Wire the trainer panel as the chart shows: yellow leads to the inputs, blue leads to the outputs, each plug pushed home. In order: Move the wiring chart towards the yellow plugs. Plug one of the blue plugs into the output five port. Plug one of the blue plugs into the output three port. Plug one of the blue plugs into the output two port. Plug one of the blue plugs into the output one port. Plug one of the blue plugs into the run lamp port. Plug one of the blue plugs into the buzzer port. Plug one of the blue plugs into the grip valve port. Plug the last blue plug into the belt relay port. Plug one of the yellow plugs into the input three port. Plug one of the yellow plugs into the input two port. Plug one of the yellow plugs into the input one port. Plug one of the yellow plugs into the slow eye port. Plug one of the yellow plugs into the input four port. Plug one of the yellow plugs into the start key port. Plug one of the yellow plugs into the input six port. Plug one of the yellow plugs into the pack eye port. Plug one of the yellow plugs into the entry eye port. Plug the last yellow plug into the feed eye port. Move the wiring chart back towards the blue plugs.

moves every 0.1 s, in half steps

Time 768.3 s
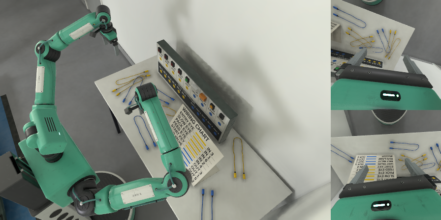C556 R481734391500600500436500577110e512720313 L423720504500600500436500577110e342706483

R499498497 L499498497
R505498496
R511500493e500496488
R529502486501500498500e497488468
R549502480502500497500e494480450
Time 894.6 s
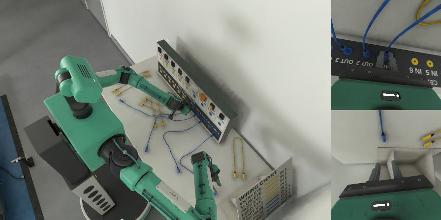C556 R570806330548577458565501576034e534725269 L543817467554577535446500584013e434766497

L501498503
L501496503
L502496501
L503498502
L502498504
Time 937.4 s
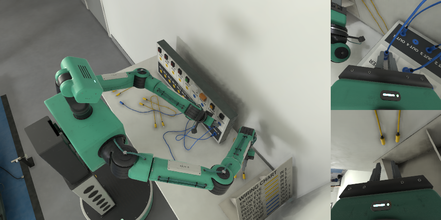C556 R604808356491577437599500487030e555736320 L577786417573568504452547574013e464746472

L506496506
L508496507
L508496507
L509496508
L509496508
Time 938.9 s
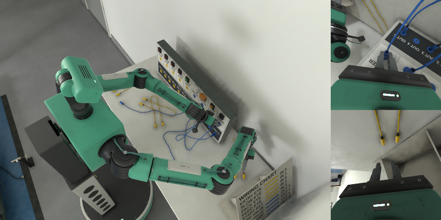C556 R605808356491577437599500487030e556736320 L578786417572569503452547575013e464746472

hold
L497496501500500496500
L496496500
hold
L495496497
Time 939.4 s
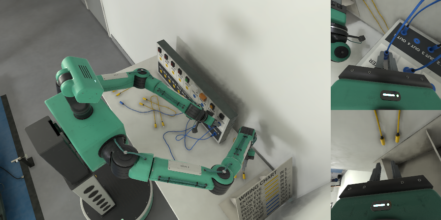C556 R605808356491577437599500487030e556736320 L578786417573568503453547575013e464747472

hold
hold
L494496499500500500500
hold
hold
L494496499500500500514
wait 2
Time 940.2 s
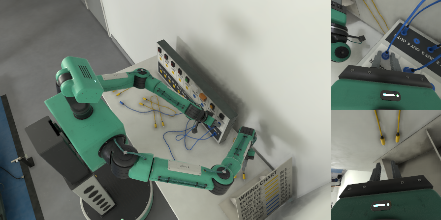C556 R604808356491577437599500487030e555736320 L578786417573568504453547575027e464747472

L497498501
hold
hold
hold
hold
L490494501
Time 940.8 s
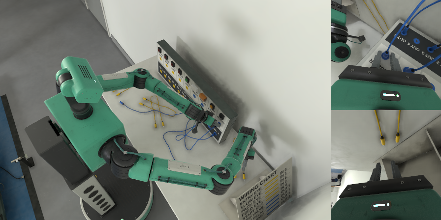C556 R605808356491577437599500487030e555736320 L578786417573568504453547575027e464747472

L483488502
L469472501
L456458496
L441450487e490480529
L431450479
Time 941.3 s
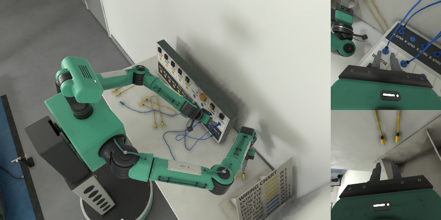C556 R605808356491577437599500487030e556736320 L569779416574568504453547575027e461744478

L431456472503504499500
L437468468504508500500
L448480466506516501500e496486511
L458490464506522501504
L464500466509528501500
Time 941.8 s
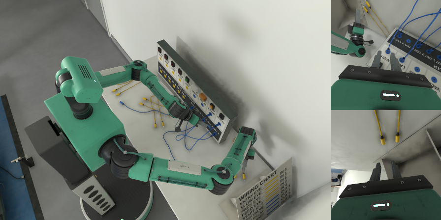C556 R605808356491577437599500487030e555736320 L555771407574568498461544581031e459741483

L467506465509530501497
L468506463509530501500e499488506
L470504464511530502500
L470504464512532500500
L469506466509532501500
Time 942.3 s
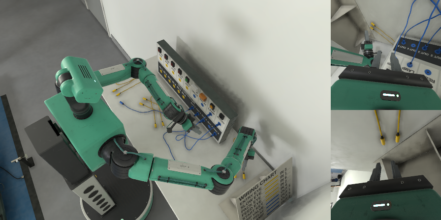C556 R605808356491577437599500487030e555736320 L547773398571569485486535592028e458738485

L469508466509532501500
L469506466511532502504
L467506465511532502500e504482500
L466506467509530501500
L466506467509530501500
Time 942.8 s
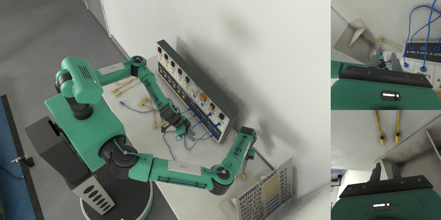C556 R605808356491577437599500487030e556737320 L539776389564571472513527596032e459735486

L469506466509532501500
L469506466512532500500e507480492
L469510466510532499500
L471516467510532499500
L474522469507532500500
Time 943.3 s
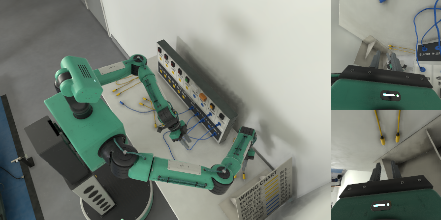C556 R604808356491577437599500487030e555736320 L532779380554574461540518590032e460731484

L478528474506532497500e507496492
L482536476505530496500
L481540477506530494500
L482540476506532494500
L482542476505534496500
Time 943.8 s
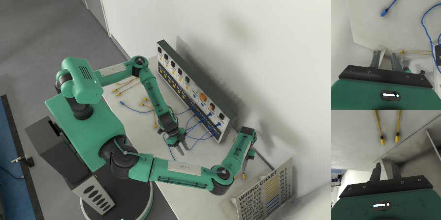C556 R605808356491577437599500487030e556737320 L528789373545575451565511575032e462733482

L483540477503532495500
L482542478504532493500
L482542478506532494500e509506480
L482542476506532494500
L482542476506530494500
